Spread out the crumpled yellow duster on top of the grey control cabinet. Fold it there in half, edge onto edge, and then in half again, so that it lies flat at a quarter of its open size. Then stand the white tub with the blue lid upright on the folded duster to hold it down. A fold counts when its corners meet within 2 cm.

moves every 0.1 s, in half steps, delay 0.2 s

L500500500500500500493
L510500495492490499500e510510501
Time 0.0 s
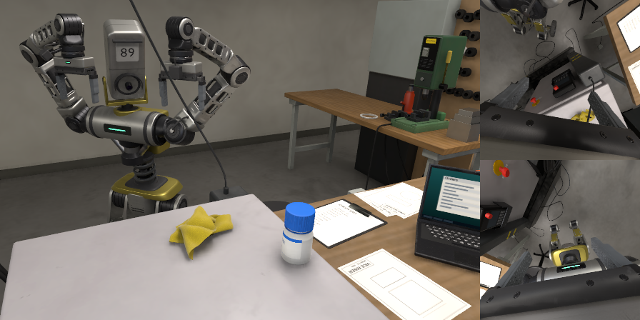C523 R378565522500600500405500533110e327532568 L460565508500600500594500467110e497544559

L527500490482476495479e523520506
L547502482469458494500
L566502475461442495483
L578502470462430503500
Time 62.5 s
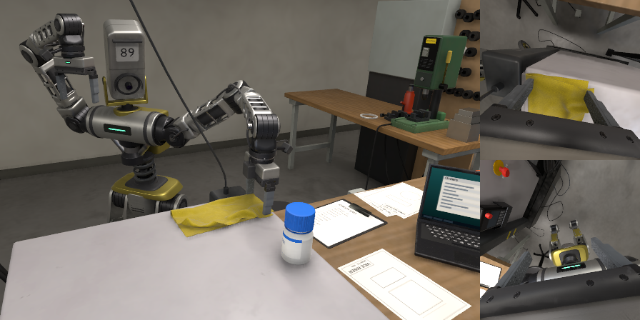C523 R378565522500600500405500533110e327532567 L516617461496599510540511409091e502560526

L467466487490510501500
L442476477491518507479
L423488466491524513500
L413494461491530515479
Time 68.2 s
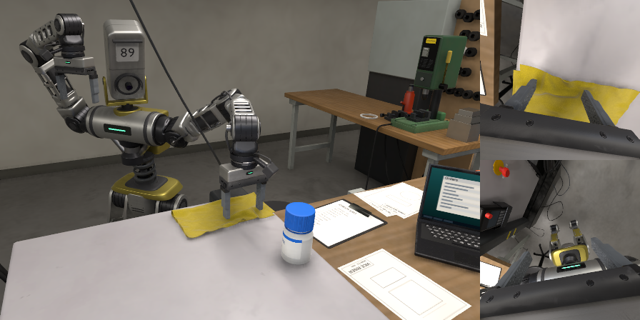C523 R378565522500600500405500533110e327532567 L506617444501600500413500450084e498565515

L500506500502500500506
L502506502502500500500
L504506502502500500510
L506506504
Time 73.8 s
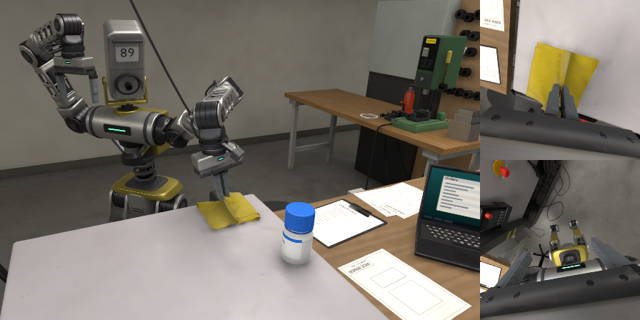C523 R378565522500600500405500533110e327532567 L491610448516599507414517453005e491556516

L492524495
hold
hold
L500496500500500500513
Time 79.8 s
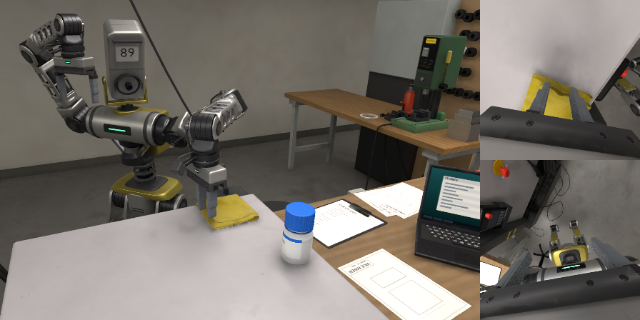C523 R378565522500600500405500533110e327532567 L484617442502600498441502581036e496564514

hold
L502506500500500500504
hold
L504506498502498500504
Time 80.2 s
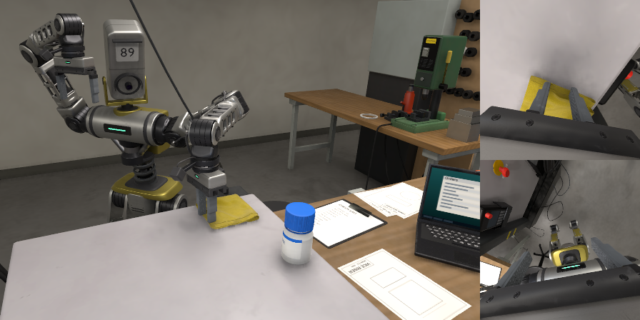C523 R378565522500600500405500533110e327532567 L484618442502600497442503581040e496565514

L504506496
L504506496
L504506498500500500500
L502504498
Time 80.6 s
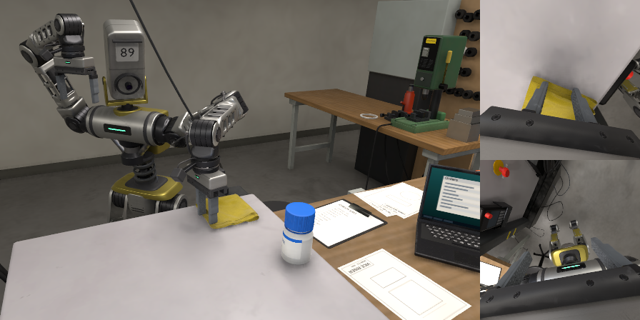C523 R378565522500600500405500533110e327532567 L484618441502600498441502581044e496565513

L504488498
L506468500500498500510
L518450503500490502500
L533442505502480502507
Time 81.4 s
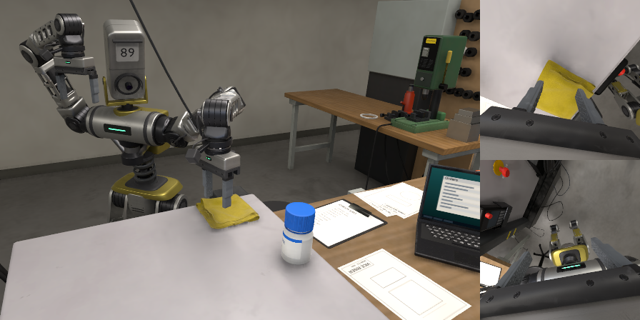C523 R378565522500600500405500533110e327532567 L492604442500600500429500571060e493561513

L500500500
hold
L500500500500496500494
L498504498500480500500
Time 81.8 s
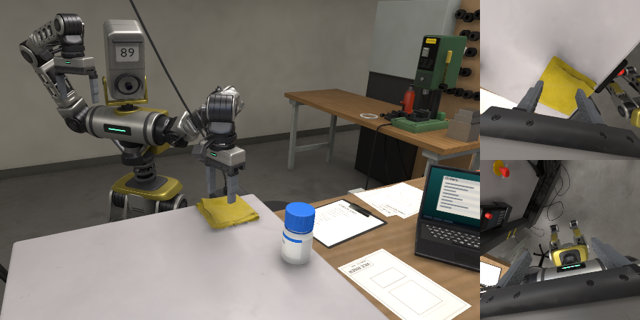C523 R378565522500600500405500533110e327532567 L493603442500600500428500569060e492561513

L494510496500458502492
L492514495498442502500e504504500
L492516495498432500492
L492518495500428500500
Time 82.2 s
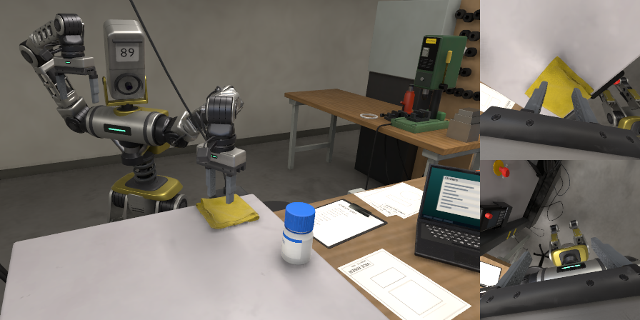C523 R378565522500600500405500533110e327532567 L491605441499600500412499547046e492561513

L492516495500428500492
L492516495500428500500
L492514495500428500494
L492518495502434500500
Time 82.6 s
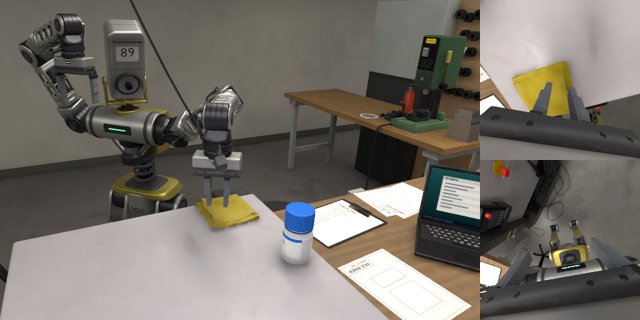C523 R378565522500600500405500533110e327532567 L490609440500600500400500495030e491561512

L494522496502444498500
L494530496502466496500
L496536498502488494500
L498532498
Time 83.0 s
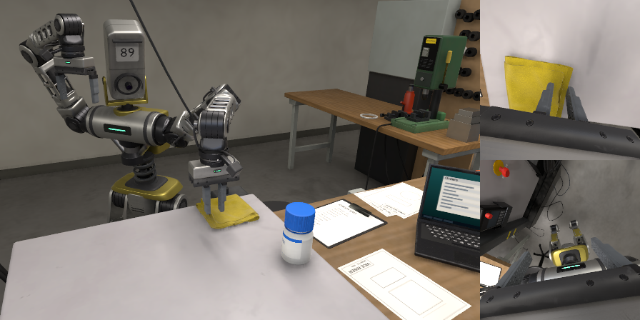C523 R378565522500600500405500533110e327532567 L488615439502600501410502456024e490560511

L500524500502500498500
hold
L500504500500500500491
hold
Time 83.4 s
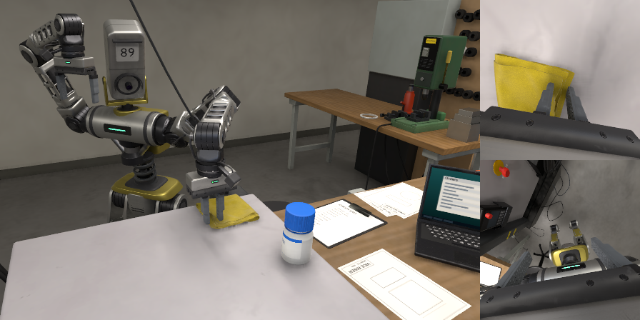C523 R378564522500600500405500533110e327532567 L488618439504600502410504456020e489561510

L498506498502500498497
L496506498
L496506496
L498506498500502500500
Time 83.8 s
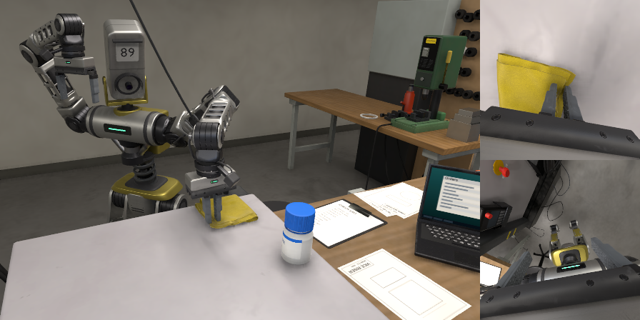C523 R378565522500600500405500533110e327532567 L487618439505600502410505456013e489561510

L500502498
L500486500500500502500
L502466502498500502522
L509446513492504501500
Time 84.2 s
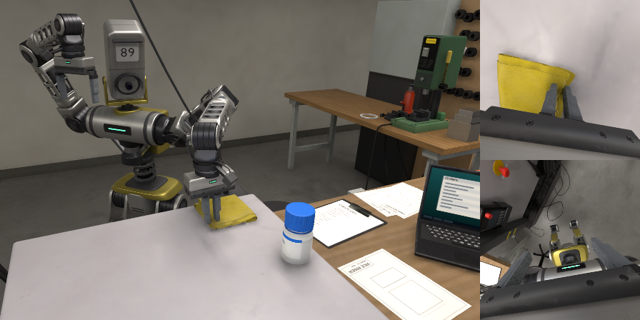C523 R378565522500600500405500533110e327532567 L487617439505600502410505456013e488561510

L516438525486508499526e534482547
L518444529482508497500
L518456525482506495500
L511476513
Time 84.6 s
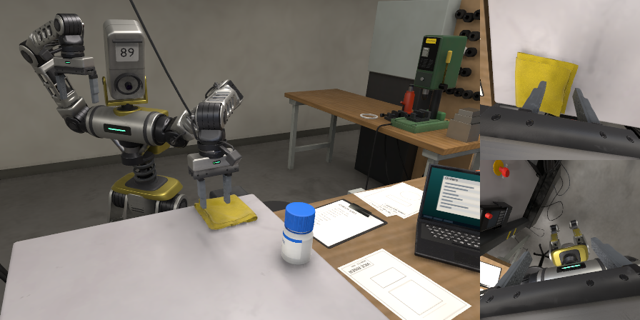C523 R378564522500600500405500533110e327532567 L490605443505600493408502460050e494557518

hold
L500500500500500500500
hold
hold
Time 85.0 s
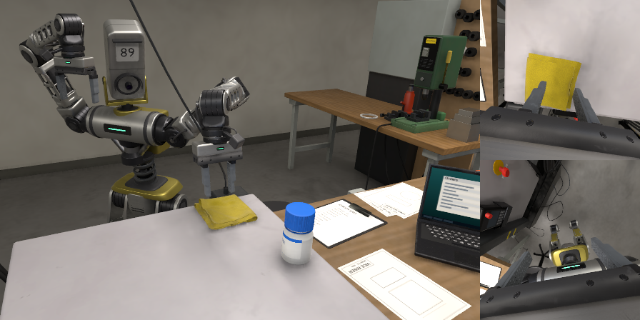C523 R378565522500600500405500533110e327532567 L491602445506599488408501461050e497556523

L517488489496502496506
L536474475489502493519
L557460463481502487500
L571450454475502484511
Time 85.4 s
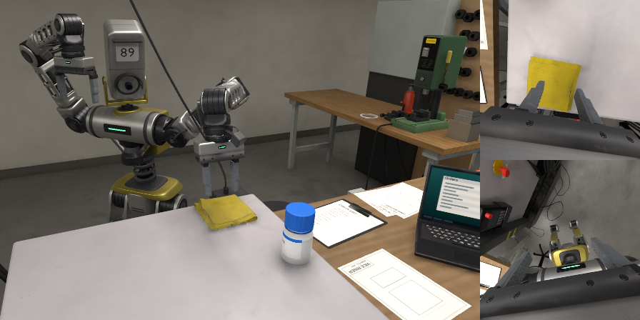C523 R378565522500600500405500533110e327532567 L497599441510598482408502462069e496556522

L574454452470504480500
L573464454468504478508
L573478456462502479500
L571490456456504481506
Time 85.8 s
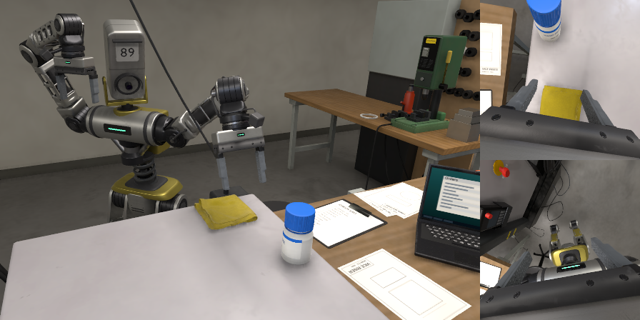C523 R378565522500600500405500533110e327532567 L510590432521591464407506463088e496556523

L565502461449506484500
L559508465443506485504e567558555
L546508470443506489500e562570551
L532506475451506492500
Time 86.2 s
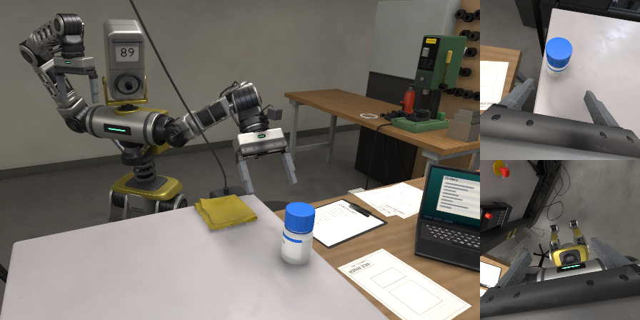C523 R378565522500600500405500533110e327532567 L525590424529568433407505464098e508564532

L515504485471506494500
hold
hold
hold
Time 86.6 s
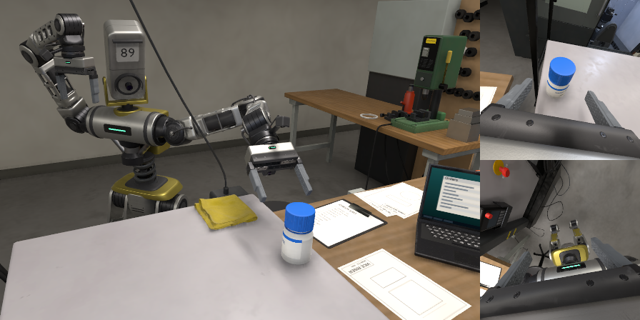C523 R378565522500600500405500533110e327532567 L529590420529550418406500467098e514573537

hold
hold
L507512481
L515524463500500500497
L520534450
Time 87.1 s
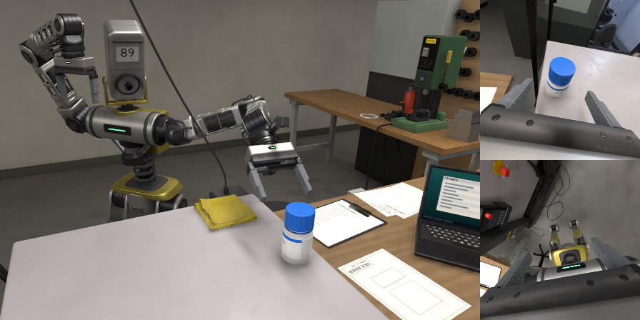C523 R378564522500600500405500533110e327532567 L529591419529550418406500467098e513573535

L520532448
L518530448498500500496
L516526451498500500493
L514526455
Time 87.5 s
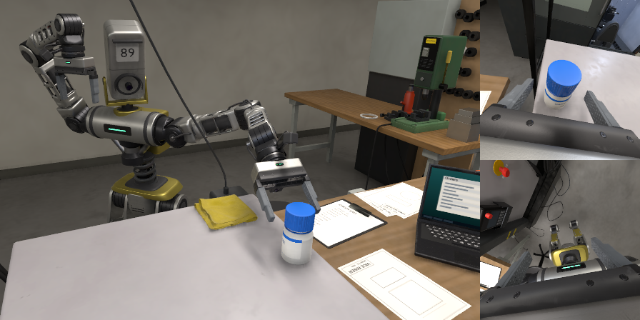C523 R378565522500600500405500533110e327532567 L534599408529550419406500467091e509574525

L513522463
L508512477
hold
hold
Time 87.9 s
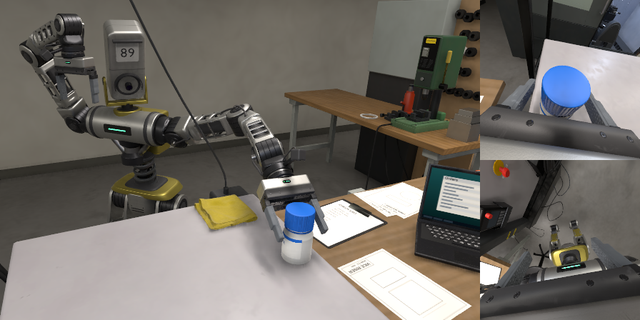C523 R378565522500600500405500533110e327532567 L537603401529550418406500467088e504576516

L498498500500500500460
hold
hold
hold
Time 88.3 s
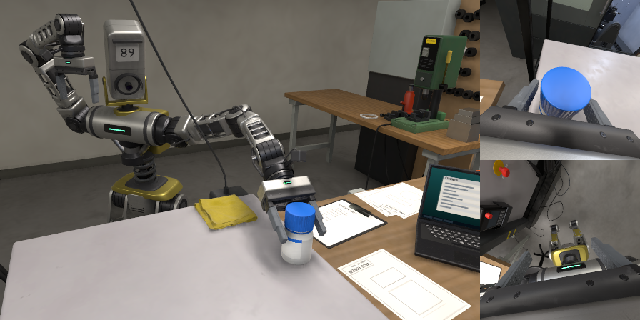C523 R378565522500600500405500533110e327532567 L536603400529550418406500467058e504576516

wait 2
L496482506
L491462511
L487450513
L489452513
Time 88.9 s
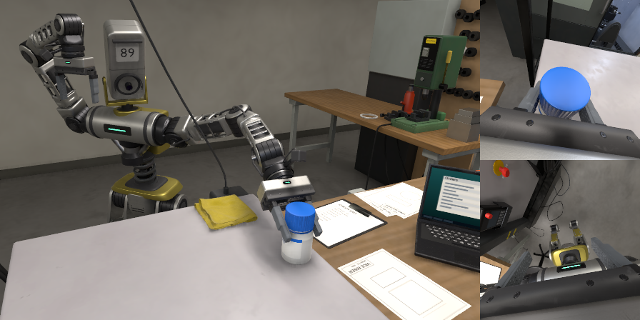C523 R378565522500600500405500533110e327532567 L536600401529550419406500467058e504574517

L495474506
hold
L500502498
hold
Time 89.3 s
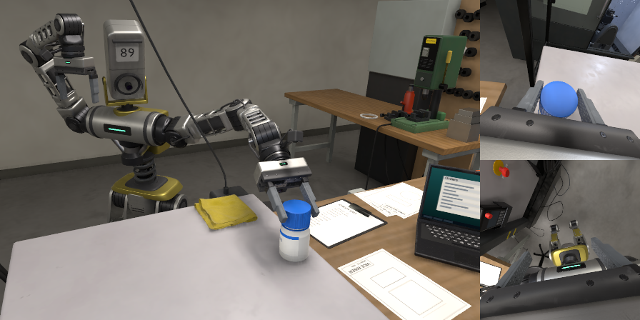C523 R378565522500600500405500533110e327532567 L534593403529550418406500467061e504572519

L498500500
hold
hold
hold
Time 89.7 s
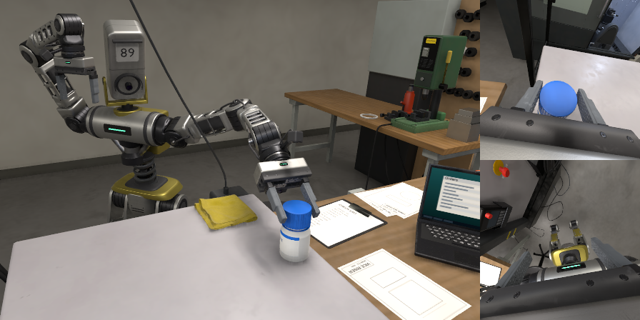C523 R378565522500600500405500533110e327532567 L534593403529550418406500467063e504572518

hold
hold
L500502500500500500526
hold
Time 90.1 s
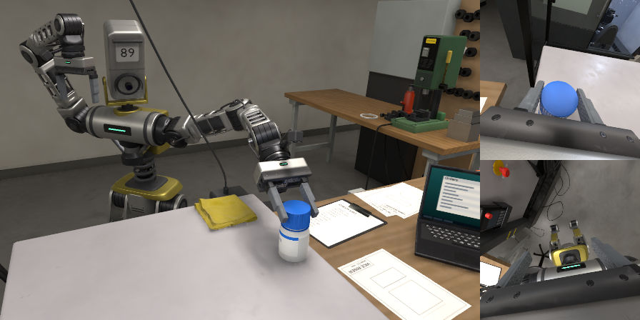C523 R378565522500600500405500533110e327532567 L534593403529550418406500467058e504572518

hold
hold
hold
L502512500
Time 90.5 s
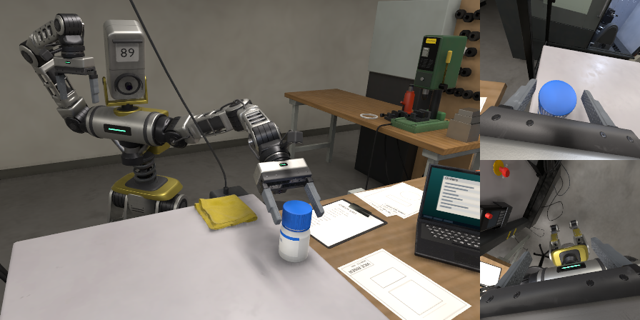C523 R378565522500600500405500533110e327532567 L534594403529550418406500467084e504572519

L504532498
L506546496
L506548496
L502532498
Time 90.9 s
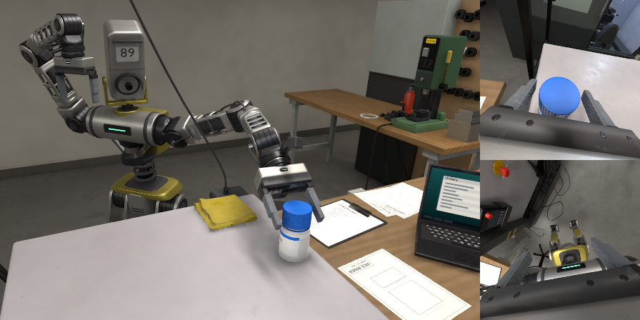C523 R378565522500600500405500533110e327532567 L535599403529550418406500467084e505574518

L500514500
hold
L500500500500500500464
hold
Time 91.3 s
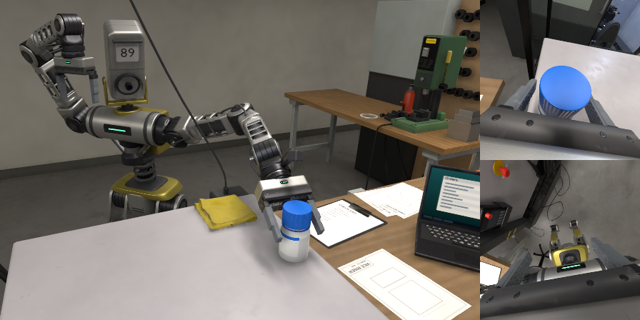C523 R378565522500600500405500533110e327532567 L535604402529550418406500467084e505575518

hold
L500498500
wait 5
L500496500
hold
hold
L495478506
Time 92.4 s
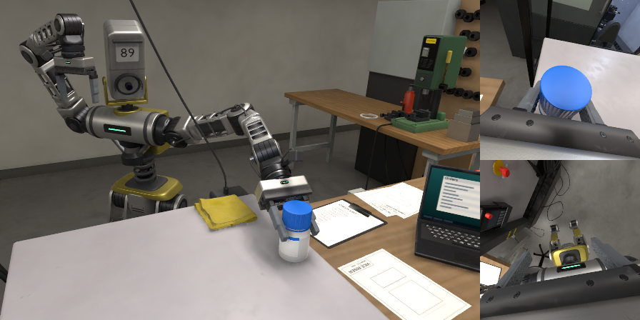C523 R378565522500600500405500533110e327532567 L535604402529550418406500467059e505575518

L489458511
L487450513
L487454511
L493472507
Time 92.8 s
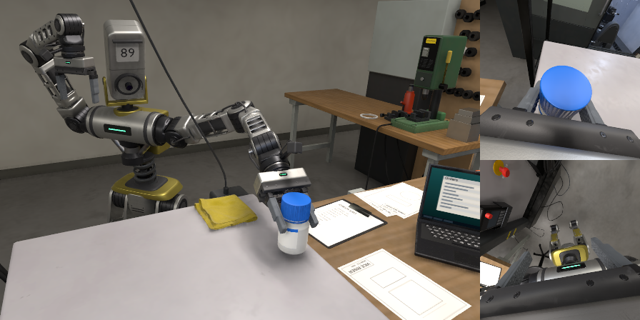C523 R378565522500600500405500533110e327532567 L533597404529550418406500467059e505572520

L498490504
hold
L500498500
L496498502
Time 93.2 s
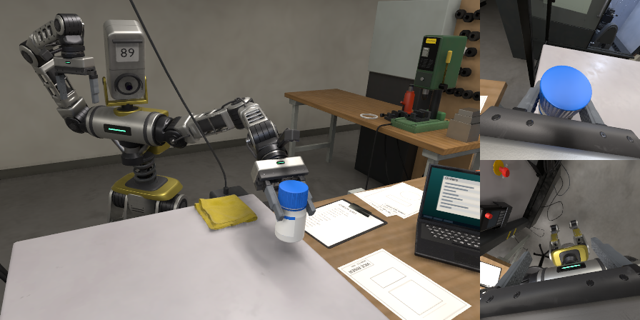C523 R378565522500600500405500533110e327532567 L533593405529550418406500467059e505571521

L483498517498506496500
L469500533495514492500e538522549
L459500541496520496500e549550554
L455500542498524500500e542554549
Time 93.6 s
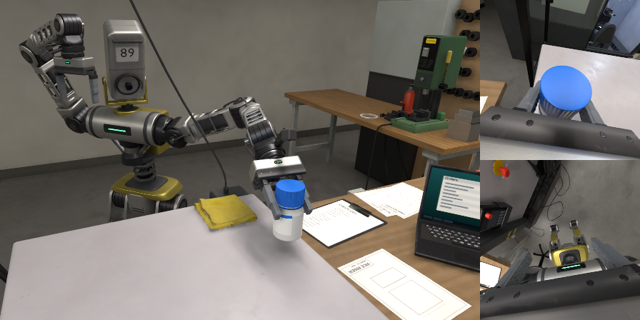C523 R378565522500600500405500533110e327532567 L529594408526548416404502471059e509573526

L451500542500526500500e530534546
L448498546500526498500e518502551
L446498553502526496500e512486555
L444500557504528498500
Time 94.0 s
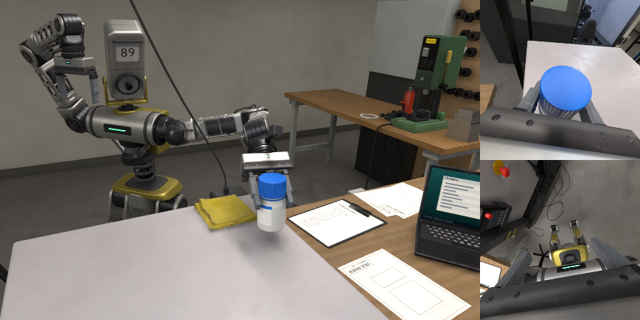C523 R378565522500600500406500533110e327532567 L519594417511547412401503489059e516580537

L441502559504534504500
L440502557506534504500
L442502557506532502500
L440502557506534502500
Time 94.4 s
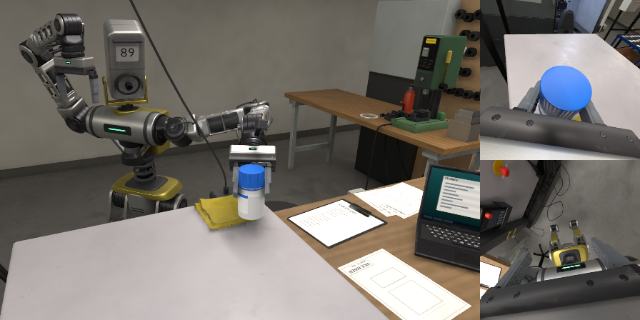C523 R378565522500600500405500533110e327532567 L506594429491549413401502512059e519578548

L442504555504534504500
L453514544502528504500
L467526533498518502500
L481530516498510500500
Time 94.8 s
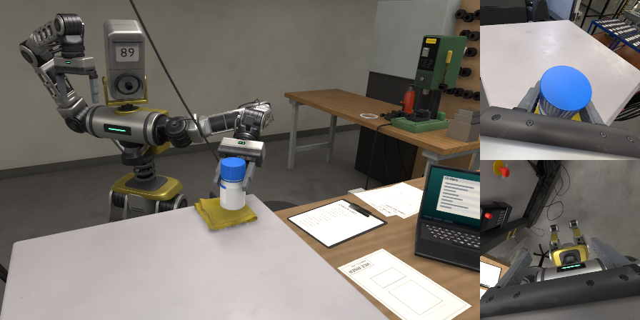C523 R378565522500600500405500533110e327532567 L495596440471551419406500534059e520581556

L492526501
L496520494
L496516494
L498508496
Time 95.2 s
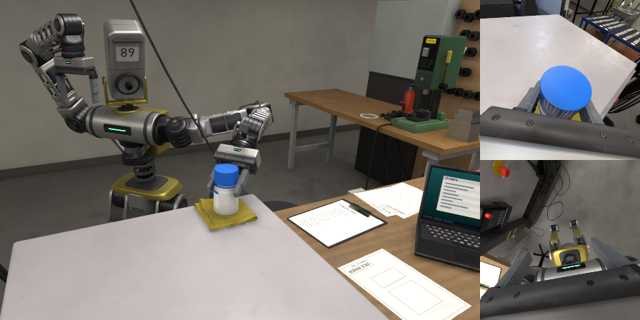C523 R378565522500600500405500533110e327532567 L492602442467550420408500538059e520582557

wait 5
L500500502
hold
hold
hold
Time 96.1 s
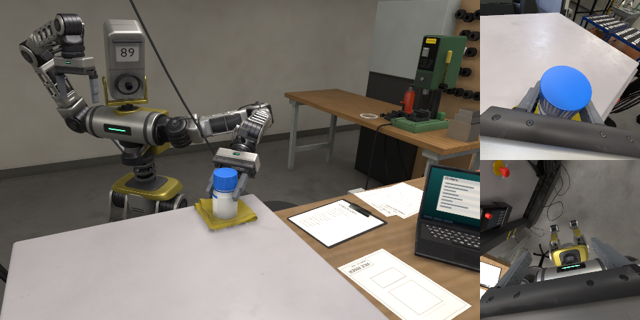C523 R378565522500600500405500533110e327532567 L492603441467550420408500538059e520582557

L500502500500500500533
hold
hold
hold
L505494508
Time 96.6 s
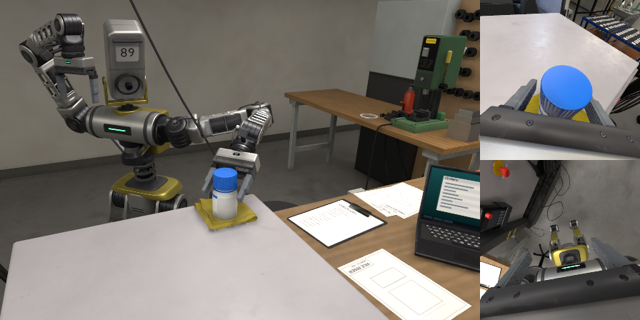C523 R378565522500600500405500533110e327532567 L492603441467550420408500538092e520582557

L512484521
L519472539
L524462552
L532452552504498498500
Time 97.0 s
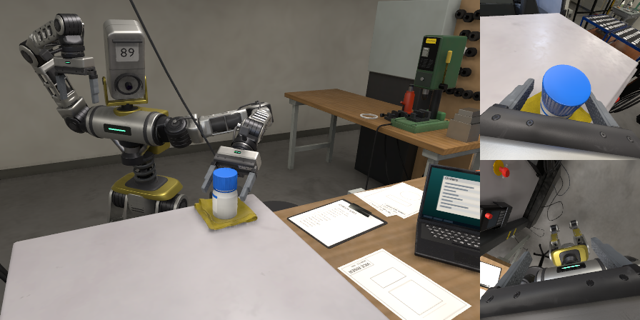C523 R378565522500600500405500533110e327532567 L494601444467550420408500538092e520582561

L539446541509492491500
L548442518513490491500
L554442492520492494500
L550454470522492498500
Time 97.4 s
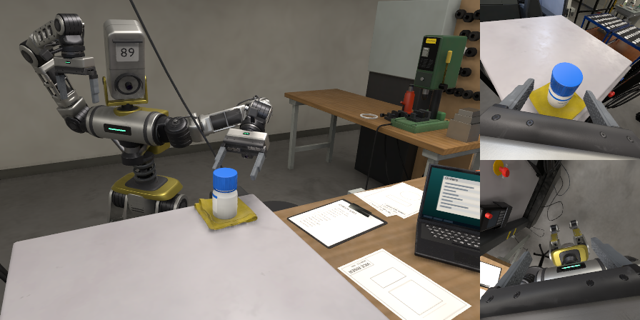C523 R378565522500600500405500533110e327532567 L501590454472555421406502535092e518577567

L537476457522492498500e495486418
L526488454520494498500e491490416
L524494454520494500500
L521498458520496500500
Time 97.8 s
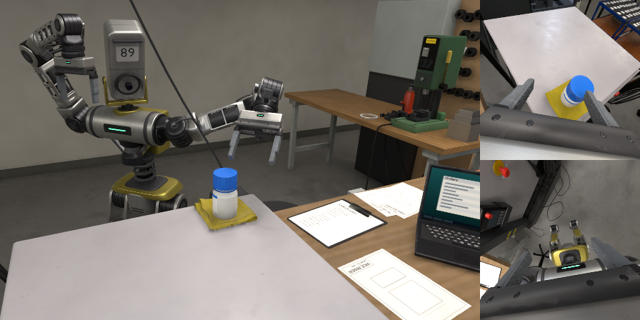C523 R378565522500600500405500533110e327532567 L511581446478568431404498529092e517573550

L513500463518498503500
L506500475510500501500
hold
L500498500500500500500
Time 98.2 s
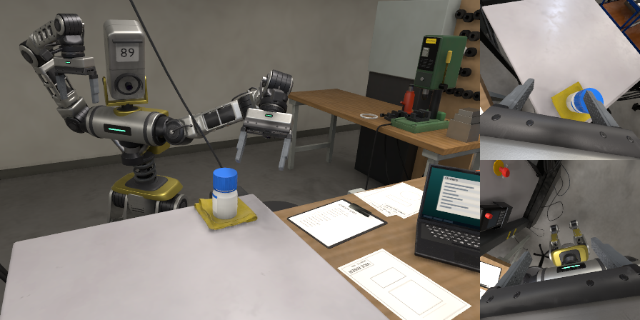C523 R378565522500600500405500533110e327532567 L515581439478576439404493527092e511567537

L500498500
hold
hold
hold
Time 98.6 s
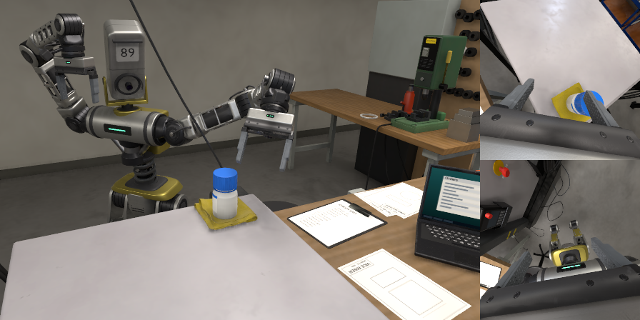C523 R378565522500600500405500533110e327532567 L515581439478577440404493527092e511567537

hold
hold
hold
hold
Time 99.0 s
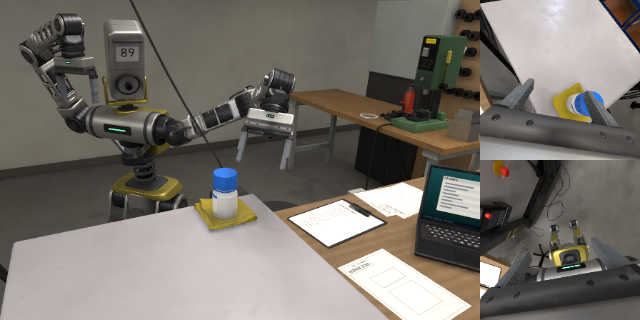C523 R378565522500600500405500533110e327532567 L515581439478577440404493527092e511567537

hold
hold
hold
hold
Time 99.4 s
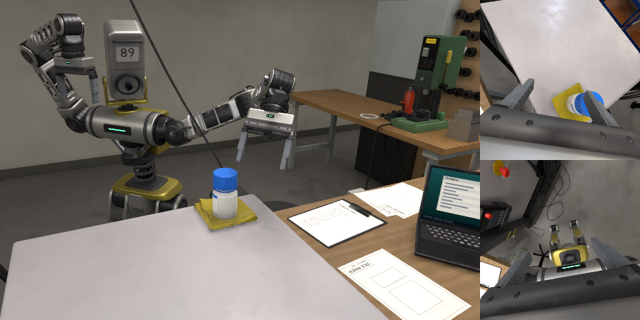C523 R378565522500600500405500533110e327532567 L515581439478577440404493527092e511567537

done
